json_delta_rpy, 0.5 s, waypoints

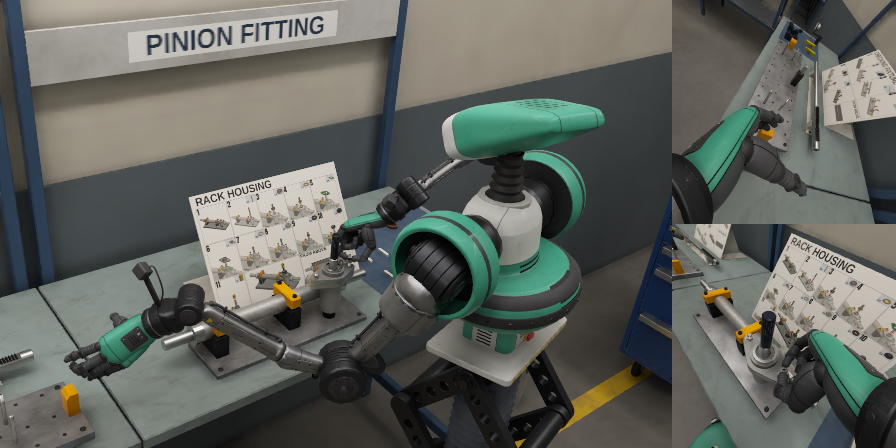R 357 25 150, -10 40 -91, 97 24 0, 2, tips 17 34 107, 18 57 108, 7 45 63, -10 43 56, -22 42 51. L 524 608 163, 88 -3 -48, 13 -95 30, 96, tips 15 12 123, 21 -106 124, 4 -106 125, -13 -107 122, -28 -104 102. Base. Camera -489 1260 1091, 51 -71 -49, -78 -62 8

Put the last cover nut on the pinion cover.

{"right": {"position": {"x": 0.3, "y": 0.3, "z": -6.3}, "rotation": {"roll": -0.1, "pitch": -0.2, "yaw": -1.5}, "grip": 0.00, "thumb": {"thumb_x": 0.9, "thumb_y": 5.8, "thumb_z": -2.4}, "index": {"index_x": 2.0, "index_y": -7.0, "index_z": -5.0}, "middle": {"middle_x": 0.0, "middle_y": 0.1, "middle_z": 0.0}, "ring": {"ring_x": -0.1, "ring_y": 0.3, "ring_z": -0.1}, "little": {"little_x": 0.7, "little_y": -0.9, "little_z": 0.5}}, "left": {"position": {"x": 0.2, "y": 0.5, "z": -0.4}, "thumb": {"thumb_x": 0.0, "thumb_y": -0.1, "thumb_z": 0.0}}, "base": {"forward": 0.0, "left": 0.3, "turn_left": 0.0}}
